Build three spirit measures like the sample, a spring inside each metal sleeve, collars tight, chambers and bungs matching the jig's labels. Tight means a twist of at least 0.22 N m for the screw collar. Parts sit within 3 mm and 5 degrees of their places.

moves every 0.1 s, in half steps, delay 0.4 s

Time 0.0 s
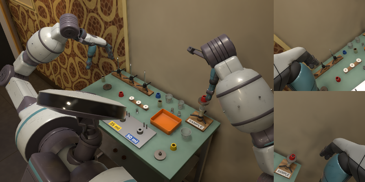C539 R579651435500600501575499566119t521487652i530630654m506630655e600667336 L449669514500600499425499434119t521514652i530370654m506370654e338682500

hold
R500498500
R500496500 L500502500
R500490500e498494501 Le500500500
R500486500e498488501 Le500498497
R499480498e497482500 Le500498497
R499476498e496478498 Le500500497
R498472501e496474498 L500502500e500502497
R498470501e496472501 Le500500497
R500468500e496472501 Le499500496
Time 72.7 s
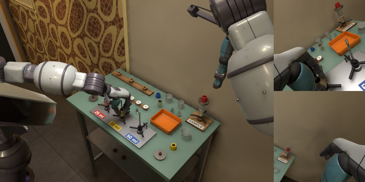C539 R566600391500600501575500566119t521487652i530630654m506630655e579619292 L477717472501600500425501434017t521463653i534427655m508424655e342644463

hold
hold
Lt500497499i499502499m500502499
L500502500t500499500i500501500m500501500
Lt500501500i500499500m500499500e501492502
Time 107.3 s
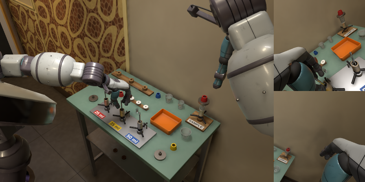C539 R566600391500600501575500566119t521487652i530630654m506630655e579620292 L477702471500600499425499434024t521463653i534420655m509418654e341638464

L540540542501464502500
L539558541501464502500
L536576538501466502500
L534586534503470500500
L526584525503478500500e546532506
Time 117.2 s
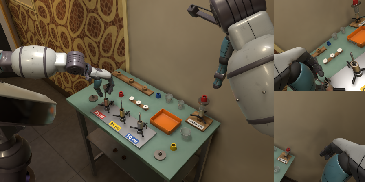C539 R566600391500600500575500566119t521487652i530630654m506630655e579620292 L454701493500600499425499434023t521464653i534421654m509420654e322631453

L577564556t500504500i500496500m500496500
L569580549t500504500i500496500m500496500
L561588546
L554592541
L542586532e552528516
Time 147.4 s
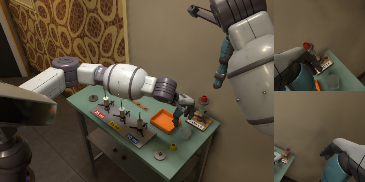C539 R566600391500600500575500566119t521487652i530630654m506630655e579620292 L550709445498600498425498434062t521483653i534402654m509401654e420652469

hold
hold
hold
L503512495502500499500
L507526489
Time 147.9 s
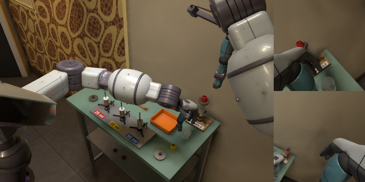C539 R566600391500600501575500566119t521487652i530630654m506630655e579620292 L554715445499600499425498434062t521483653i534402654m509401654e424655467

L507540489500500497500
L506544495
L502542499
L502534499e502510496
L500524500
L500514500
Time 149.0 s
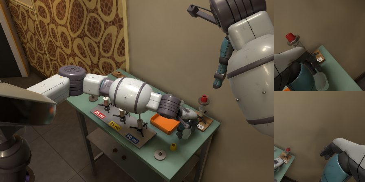C539 R566600391500600501575500566119t521487652i530630654m506630655e579620292 L555727443500600499425500434062t521483653i534402654m509401654e425661465

hold
Li500505500m500505500
Lt500496500i500505500m500505500
Li500505500m500505500
Lt500497500i500505500m500505500
Lt500496500i500505500m500505500
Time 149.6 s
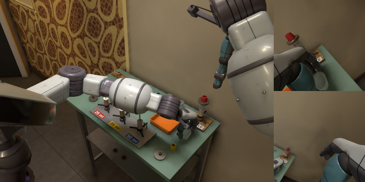C539 R566600391500600501575500566119t521487652i530630654m506630655e579620292 L555728443500600499425500434053t521478653i534405654m509405654e425662465

Lt500496500i500505500m500505500
Lt500501500i499500500m500505500
Lt500497500i499501500m500501500
Lt501493499i499502499m500501499
Lm500500499
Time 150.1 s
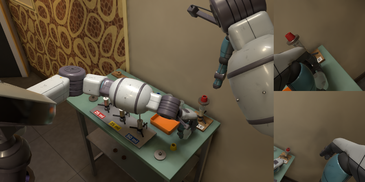C539 R566600391500600501575500566119t521487652i530630654m506630655e579620292 L555728443500600499425500434041t521474653i534413655m509413654e425662465

Li500503499m500502499
Lt500495499
hold
Lt500495499i500504500
Lm500503499
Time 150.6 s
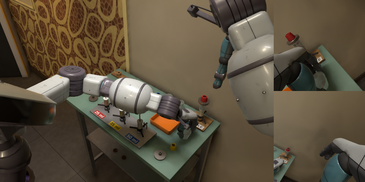C539 R566600391500600501575500566119t521487652i530630654m506630655e579620292 L555728443500600499425500434040t521473653i534413654m509413654e425662465

L496486501t500494499
L488462502
L471436503
L448422506e457458523
L430416509t500493499e439454527
L420416509i499504499e429454525
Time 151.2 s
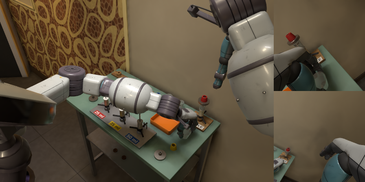C539 R566600391500600501575500566119t521487652i530630654m506630655e579620292 L554726443500600499425500434039t521473653i534413655m509413654e425661465

L414422509e424458521
L412426510e419458518
L410432510498500504500t501493499
L408434511
L404440512
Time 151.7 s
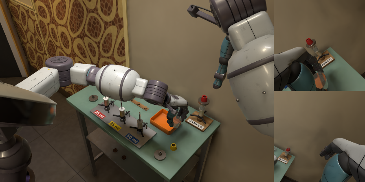C539 R566600391500600501575500566119t521487652i530630654m506630655e580620292 L539706445501600500425501434039t521473653i534414655m509413654e412652470

L399444513
L404456512e402466498
L415472510
L437494508
L460514505
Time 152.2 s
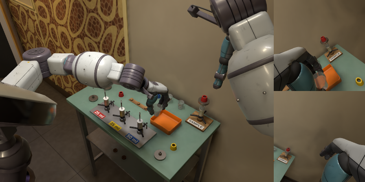C539 R566600391500600501575500566119t521487652i530630654m506630655e579620292 L516690448500600499425500434039t521473653i534414655m509413654e391643474

L481520502
hold
hold
hold
hold
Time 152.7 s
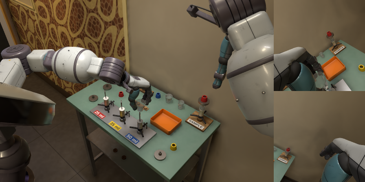C539 R566600391500600501575500566119t521487652i530630654m506630655e579620292 L500686450500600499425499434039t521473653i534414655m509413654e371639473

L500502500
L500504500
L500508500499500498500
L500510500
L498512501
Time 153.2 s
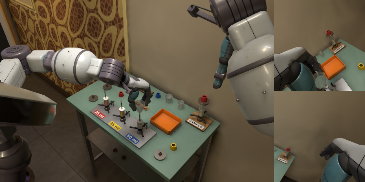C539 R566600391500600501575500566119t521487652i530630654m506630655e579620292 L500687450500600499425499434039t521473653i534414655m509413654e370639472

L498512501
L500514500
L500510500
hold
L500500500
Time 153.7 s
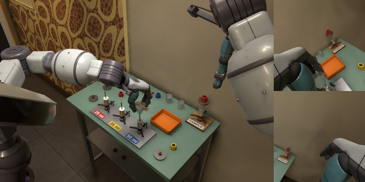C539 R566600391500600501575500566119t521487652i530630654m506630655e579620292 L499689450500600498425499434039t521473653i534414655m509413654e369640472

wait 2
L500524500
L501546502
L500558500
L501550502e499512498
L500538500
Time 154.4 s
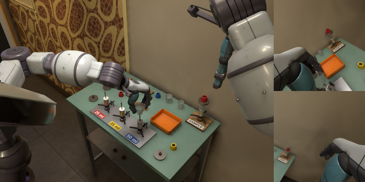C539 R566600391500600501575500566119t521487652i530630654m506630655e579620292 L499691450500600498425499434039t521473653i534414655m509413654e369641472

L500524500
hold
hold
L500500500
hold
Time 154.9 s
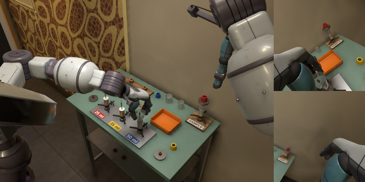C539 R566600391500600500575500566119t521487652i530630654m506630655e579620292 L500703450500600498425499434039t521473653i534414655m509413654e369645472

hold
Lt500496500i500502500m500502500
L500502500t500499500i500501500m500501500
Lt500501500i500499500m500499500
L500500500
Lt500501500i500498500m500498500
L500500500t500501500m500498500
L500500500t500505500i500495500m500495500
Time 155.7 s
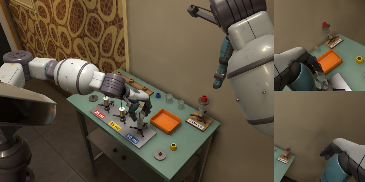C539 R566600391500600501575500566119t521487652i530630654m506630655e579620292 L500704450500600498425499434040t521473653i534413655m509413654e369645471

L500494500t500508500i500491500m500492500
L501470502t501508500i500490500m500491500
L504446507500496500500
L516434526500486500500
L530438545500474503500
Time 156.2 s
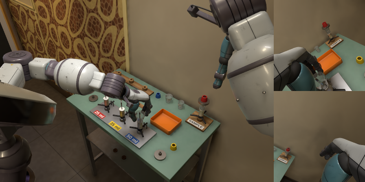C539 R566600391500600501575500566119t521487652i530630654m506630655e579620292 L500704450500600498425499434045t521476653i534411655m509410654e369645471

L541458559500464503500e561486512
L545482564501460502500t500499500i500501500m500501500e567492509
L545502567501460502500
L545508567501460502500t500497500i500502500
L544514565503460500500t500496500i499501500
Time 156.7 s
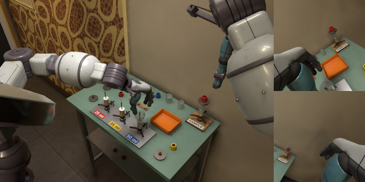C539 R566600391500600501575500566119t521487652i530630654m506630655e579620292 L502692455500600498431499427062t522483653i534401655m509401654e373642473

L544520565503460500500t500494500i499502500m500502500e567510499
L545526567503460500500t500498500i500503500m500503500e568510498
L545528567503460500500t500498500m500502500e571510495
L545534567503460500500t500501500
L545532567503462500500i500501500m500501500
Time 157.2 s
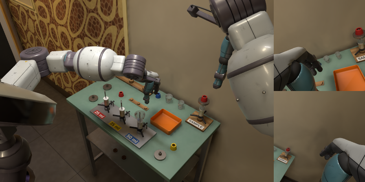C539 R566600391500600500575500566119t521487652i530630654m506630655e579620292 L514691471500600498460498408059t522481653i534402655m509402654e390643474

L545538567503462500500
L544540565503460500500e580516483
L545546567503460500500e584514480
L544546565503460500500
L537548558503466500500
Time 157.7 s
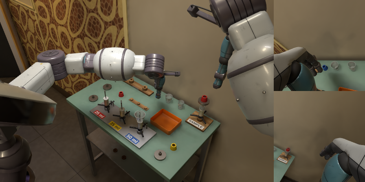C539 R566600391500600500575500566119t521487652i530630654m506630655e579620292 L525698488500600498493498400054t522479653i534405655m509405654e408646472

L531544547503472500500
L521540535503480500500
L514532520503488500500
L506520511503494500500
hold
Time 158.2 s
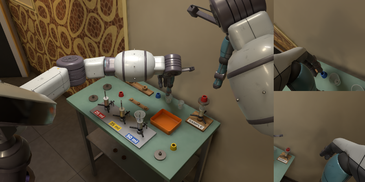C539 R566600391500600500575500566119t521487652i530630654m506630655e579620292 L536709504500600497527498404053t522479653i534405655m509405654e428650467

hold
hold
L505514503502500499500
L512526505
L511542504503502500500
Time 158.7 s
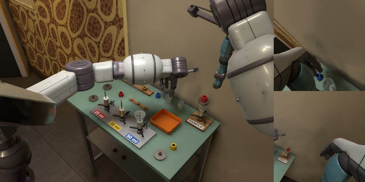C539 R566600391500600500575500566119t521487652i530630654m506630655e579620292 L539715509499600498537499407053t522479653i534405655m509405654e436653463

L507546502e508514494
L503544500502500499500
L501532502
L500522500
L498516501
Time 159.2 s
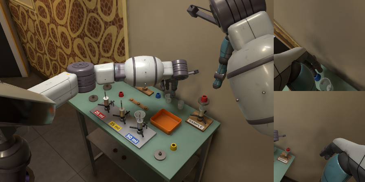C539 R566600391500600501575500566119t521487652i530630654m506630655e579620292 L541720510500600499536499407053t522479653i534405655m509405654e438655462

L500508500
L500504500
hold
Lt500497500i500504500m500503500
Lt500495500i500506500m500505500
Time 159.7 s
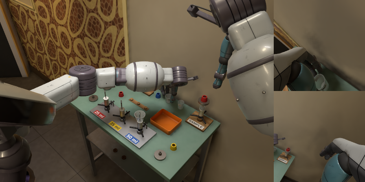C539 R566600391500600501575500566119t521487652i530630654m506630655e579620292 L541728510500600500536500407053t522479653i534405655m509405654e439658461

Li500506500
Lt500495500i500506500m500505500
Lt500496500i500506500m500505500
Lt500496500i500506500
Lt500496500i500506500m500505500
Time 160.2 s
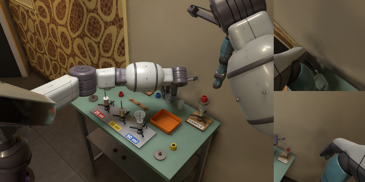C539 R566600391500600501575500566119t521487652i530630654m506630655e579620292 L541728510500600500536500407046t522476653i534410655m509409654e439658461

Lt499495500i500506500m500505500
Lt500500499i500501499
Lm500505500
Lt501495499i499504499m500501500
Lt500490499i499506499m500501499
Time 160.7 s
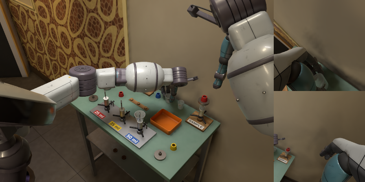C539 R566600391500600501575500566119t521487652i530630654m506630655e579620292 L541728510500600500536500407034t522471654i534418655m509416654e438658461

Lt500492499i499505500m500499499
Lm500501499
Lt501494499
L499496498
L493474495500502500500
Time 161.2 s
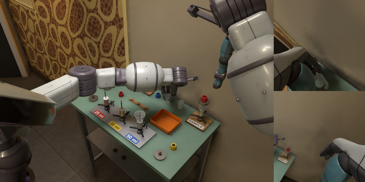C539 R566600391500600501575500566119t521487652i530630654m506630655e579620292 L541728510500600500536500407032t521470653i534419655m509418654e438658461

L484448490500506500500
L462424479500512500500e439466533
L442420465500518500500t501493499i500506498e413462539
L425420456498522501500m500503499e394464538
L418430451497526500500e387470533
